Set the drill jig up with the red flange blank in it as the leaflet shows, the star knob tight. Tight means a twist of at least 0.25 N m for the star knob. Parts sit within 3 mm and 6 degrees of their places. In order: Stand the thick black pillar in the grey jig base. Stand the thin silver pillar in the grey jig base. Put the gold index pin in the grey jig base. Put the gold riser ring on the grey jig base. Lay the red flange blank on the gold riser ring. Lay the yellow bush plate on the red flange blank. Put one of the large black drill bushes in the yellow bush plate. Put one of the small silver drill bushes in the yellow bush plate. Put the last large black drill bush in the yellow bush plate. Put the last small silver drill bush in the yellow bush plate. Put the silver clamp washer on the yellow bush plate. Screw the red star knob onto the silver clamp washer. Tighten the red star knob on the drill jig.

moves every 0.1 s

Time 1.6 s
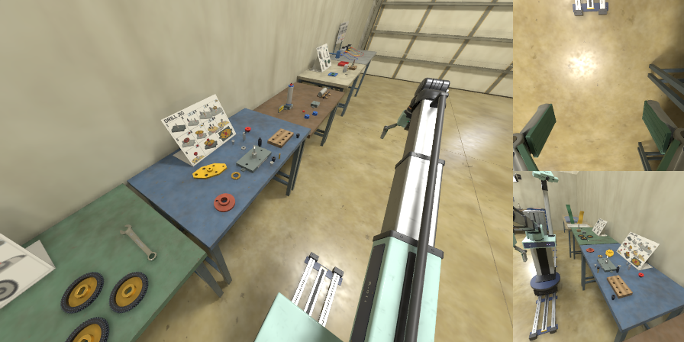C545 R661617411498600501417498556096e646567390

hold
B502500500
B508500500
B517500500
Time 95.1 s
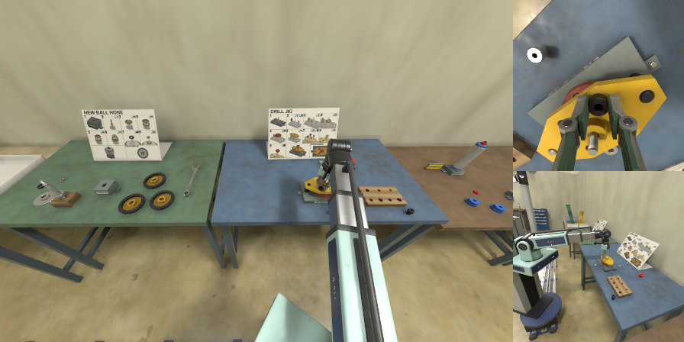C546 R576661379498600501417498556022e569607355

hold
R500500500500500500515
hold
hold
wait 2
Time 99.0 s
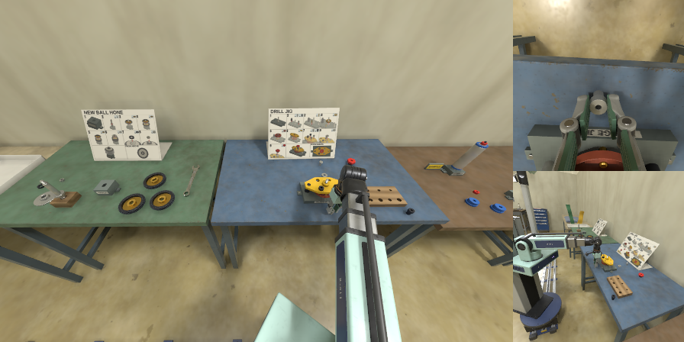C546 R585674358498600500401499490020e576619333

hold
R499501500500500500490
R499501500500500500490
R499501500500500500490
hold
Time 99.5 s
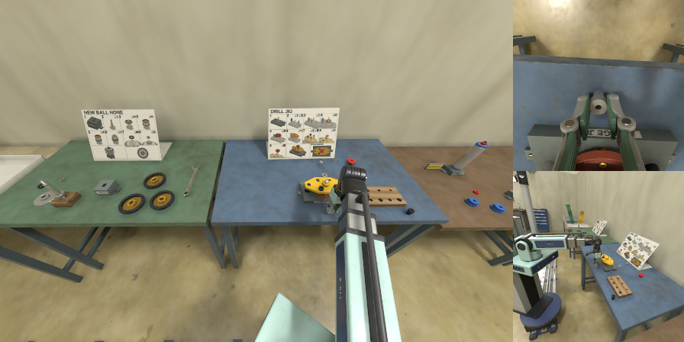C546 R585674358499600500401499490020e576619333

hold
R500499500
R500496500
R501489500
R501482500
R501475501500496500500
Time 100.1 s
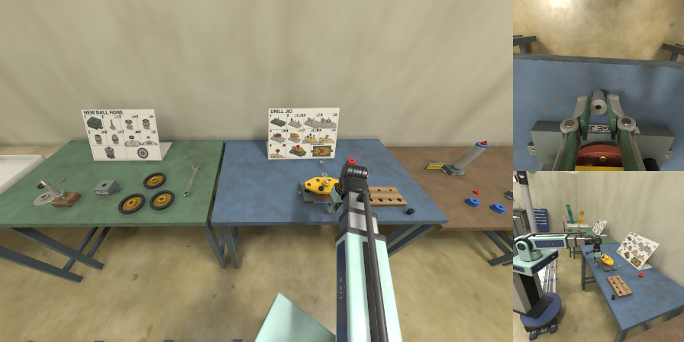C546 R585671358499600500401499490020e576616333

R501469501500492500500
R500463500499488500500
R500459500499487500500
R500459504500486500500
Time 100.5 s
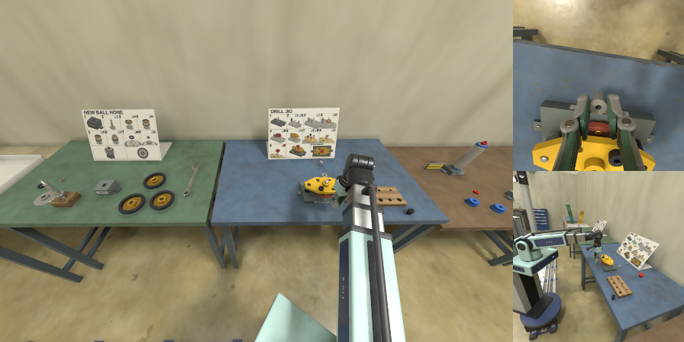C546 R585659358499600499402499478020e576606333

R501463511500486500500
R504473522500485500500
R506484533500485500500
R508493540500485500500
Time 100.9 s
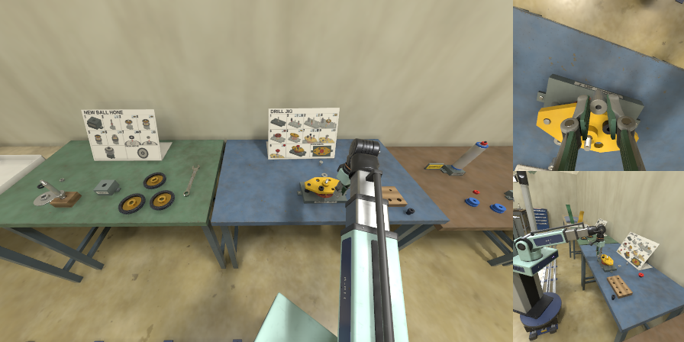C546 R586648365499600499408499461020e578597340

R508499542500486500500
R508505538500489500500
R507511531500492500500
R505516519500495500500
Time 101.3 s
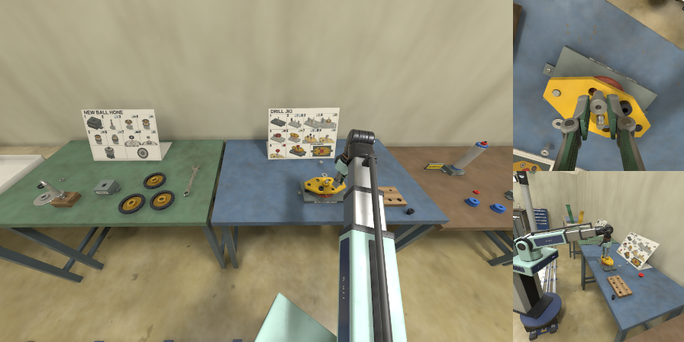C546 R588649378499600499414498449020e581597353

R502518509
R501516503
R500510500
R500505500
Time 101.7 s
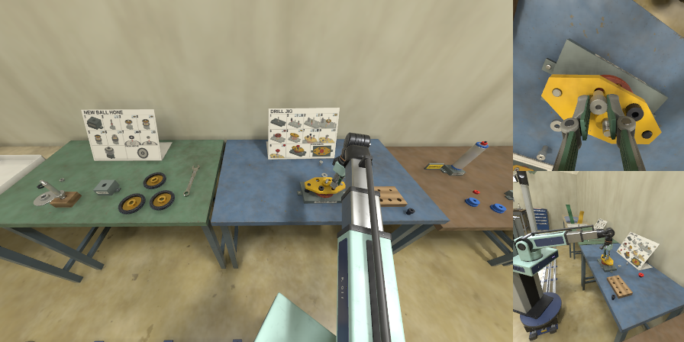C546 R589654381499600499416498446020e581602356

hold
hold
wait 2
R499500500
R499501500
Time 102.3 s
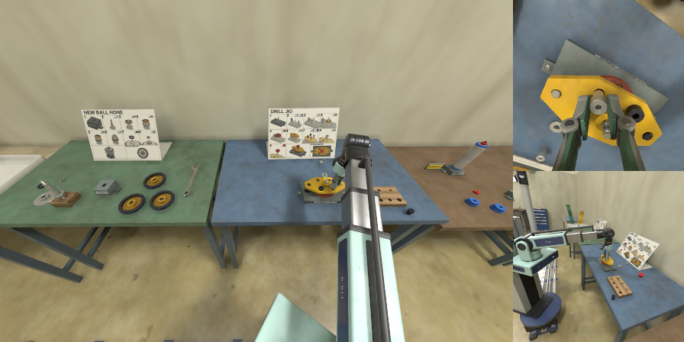C546 R589655381499600499416498446020e581602356

R499502500
R500503501
R500504500
R500504500
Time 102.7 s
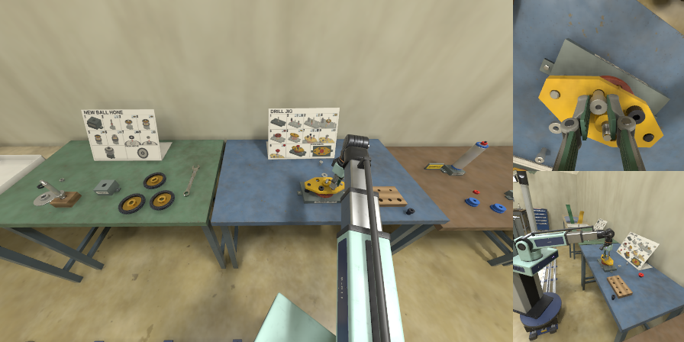C546 R589656381499600499416498446020e581603356

R500504500
R500504500
R500504500
R500504500
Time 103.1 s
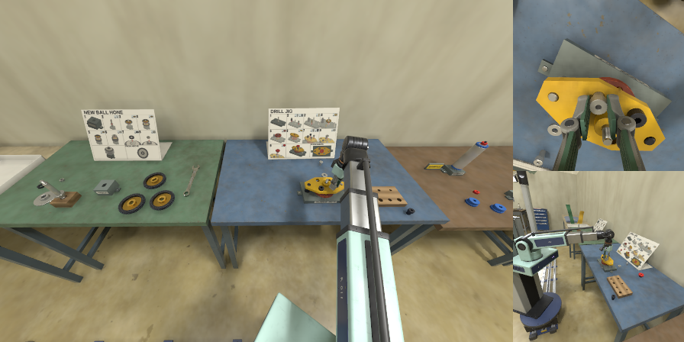C546 R589658381499600499416498446020e581605356

R500504500
R500504500
R500504499
R500504499
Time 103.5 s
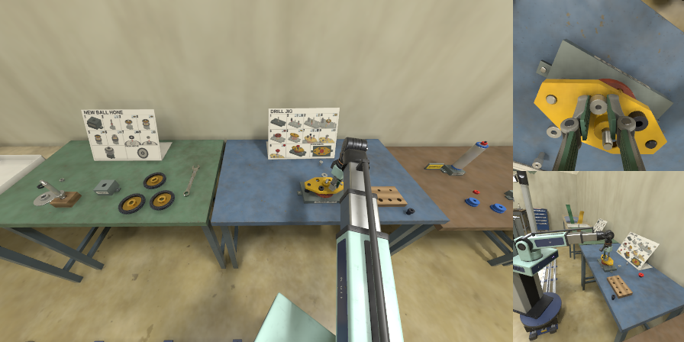C546 R589659381499600499416498446020e581606356

R500503500
R500503500
hold
R500502500
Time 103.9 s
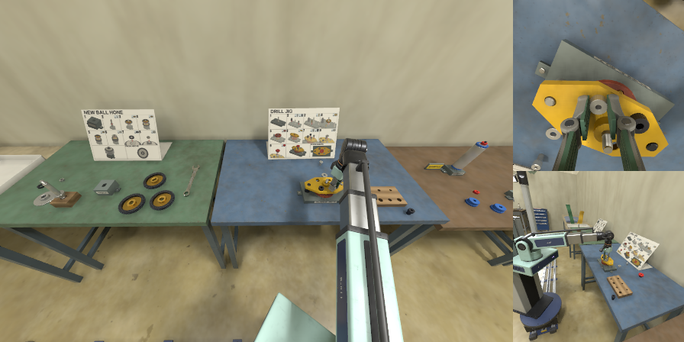C546 R589660381499600499416498446020e581607355

R500502500
hold
R500502500
hold
R500503500
R500504500
hold
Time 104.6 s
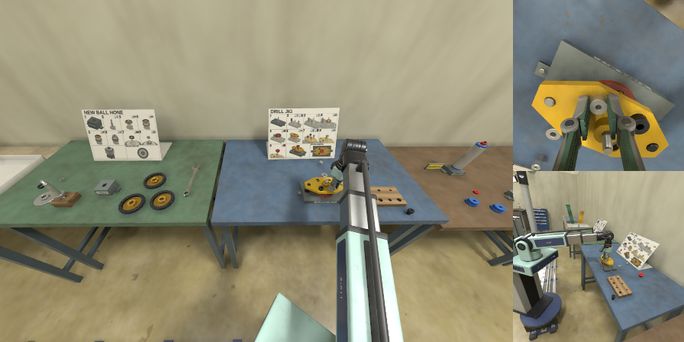C546 R589661381499600499416499446020e581607356

R500500500
hold
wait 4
R500500500500500500516
hold
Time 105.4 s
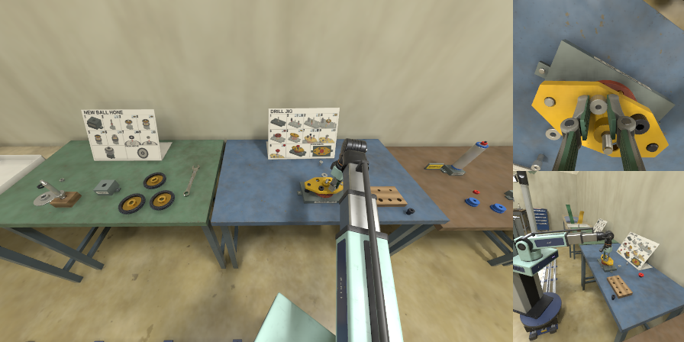C546 R589661381499600499416498446020e581607355

hold
hold
hold
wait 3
R500497500
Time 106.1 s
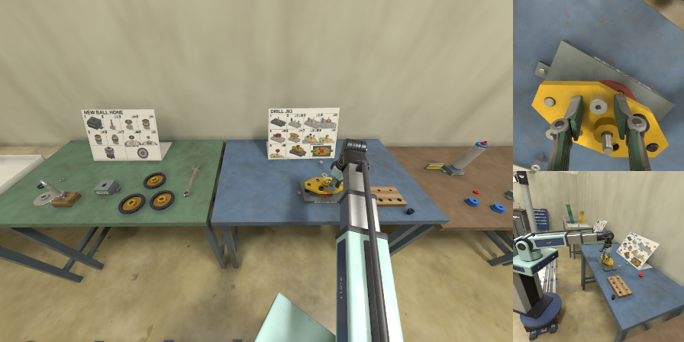C546 R589661381499600499416498446036e581607355

R499493500
R499486501
R501479500
R509473498
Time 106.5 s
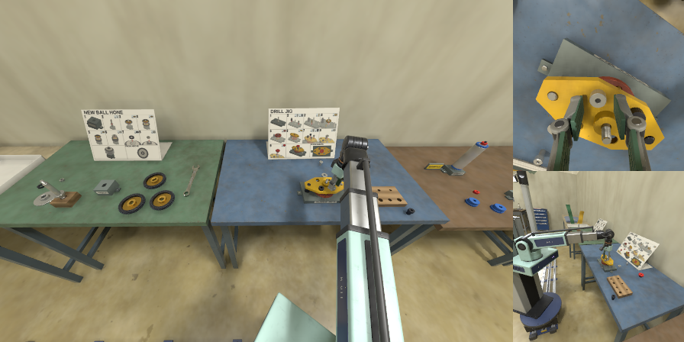C546 R589658381499600499416498446036e581603356

R520472494
R533481491500502500500
R544492489500505500504
R550500487500507500500
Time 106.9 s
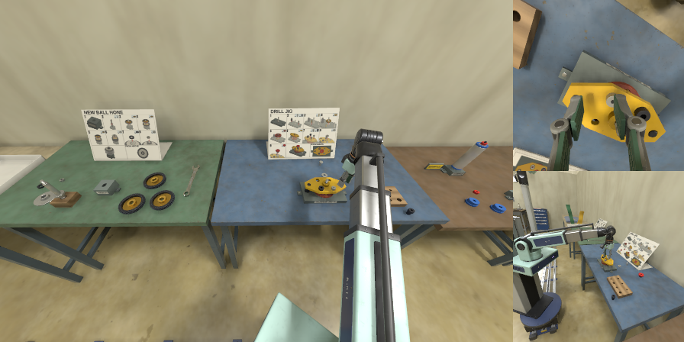C546 R599649379499600499415498448036e589597354

R552503486500509500507
R552504486500510500500
R553504486500510500500
R553504486500510499500
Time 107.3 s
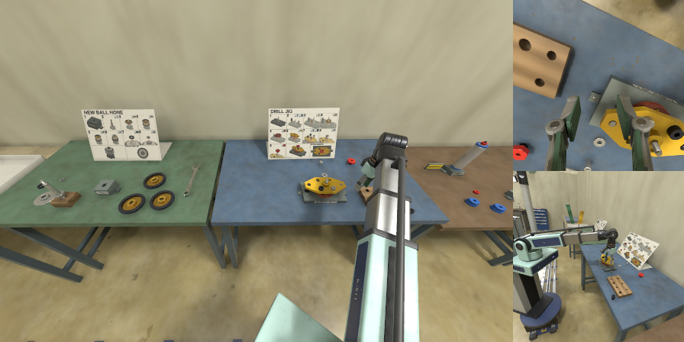C546 R617650374498600499409498458043e605598350

R553504486500510499500
R552504486500510499500
R552504487500510500500
R552504486500510500500
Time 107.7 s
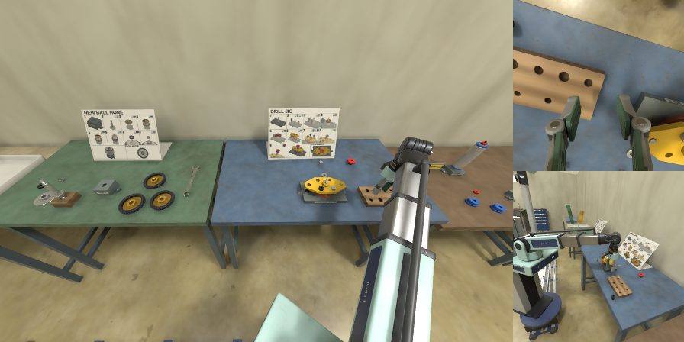C546 R636652368498600500405498469043e621599346

R552504486500510500500
R552504486500510499500
R552504486499509499500
R552504486499509500500
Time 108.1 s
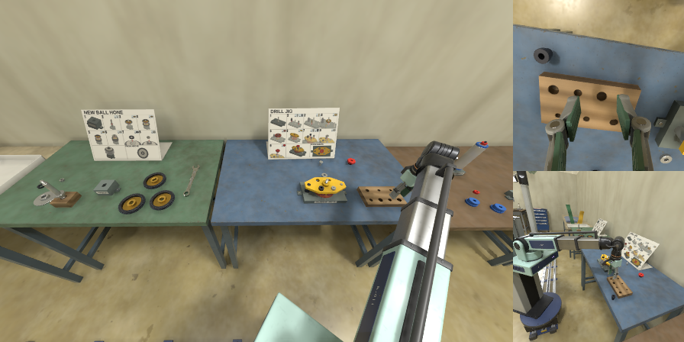C546 R655653363498600500402498481043e638600342

R551506487500509500500
R548513488500507500500
R543522489500504499500
R530532493
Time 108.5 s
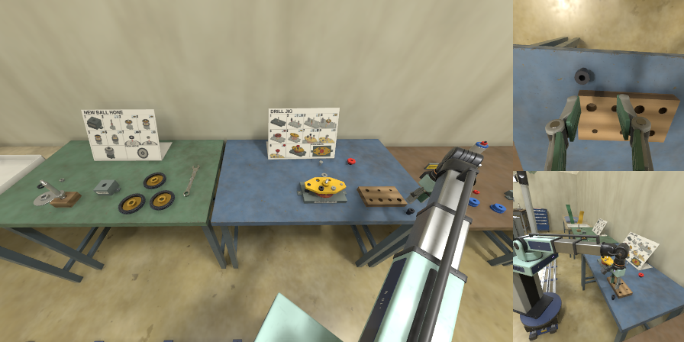C546 R672657359498600500401498490043e653604339

R516539496
R505537499
R501531500
R500522500
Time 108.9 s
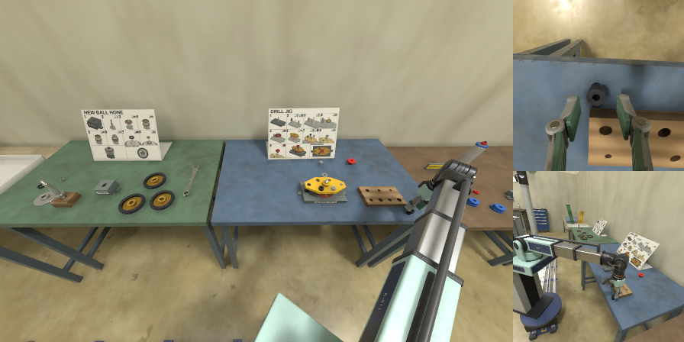C546 R676670358498600500401498490043e657615338

R500515500
hold
hold
R500501500
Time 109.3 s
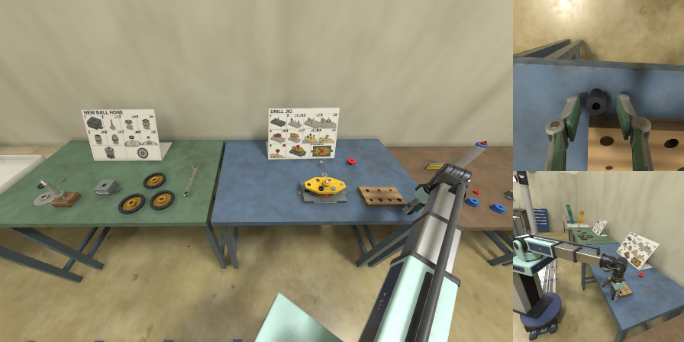C546 R676674358499600500401499490043e656618338

hold
hold
R501500500500500500494
R502500500500500500487
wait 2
